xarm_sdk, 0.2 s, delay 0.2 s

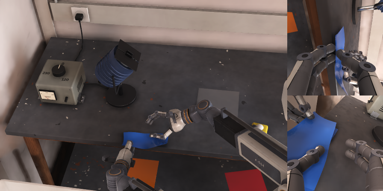R 698 -47 22, 53 73 -43, 84 -42 33, 40, tips 0 -29 145, 12 28 146, -12 28 146. L 676 76 17, 64 -64 -42, 21 -38 90, 0, tips 0 10 147, 12 -8 148, -12 -5 149. Camera -282 581 1453, 59 -36 -73, -57 -82 -6
right.set_servo_cartesian([698.2, -47.0, 22.2, 142.2, -56.9, 96.7])
right.set_gripper_position(269)
right.move_thumb(0.0, -29.2, 145.2)
right.move_index(11.5, 28.0, 146.5)
right.move_middle(-11.5, 27.7, 146.5)
left.set_servo_cartesian([675.5, 75.7, 16.8, 115.1, -6.5, 42.0])
left.set_gripper_position(0)
left.move_thumb(0.0, 10.5, 147.0)
left.move_index(11.5, -7.5, 148.1)
left.move_middle(-11.5, -5.2, 148.6)

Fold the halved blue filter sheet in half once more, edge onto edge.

right.set_servo_cartesian([698.6, -46.8, 19.8, 141.9, -56.5, 96.9])
right.set_gripper_position(289)
right.move_thumb(0.0, -31.8, 145.9)
right.move_index(11.5, 27.6, 146.7)
right.move_middle(-11.5, 28.1, 146.5)
left.set_servo_cartesian([674.0, 81.2, 17.8, 115.4, -8.6, 46.6])
left.move_thumb(0.0, 3.5, 144.6)
left.move_index(11.5, -1.6, 145.2)
left.move_middle(-11.5, 2.4, 145.9)
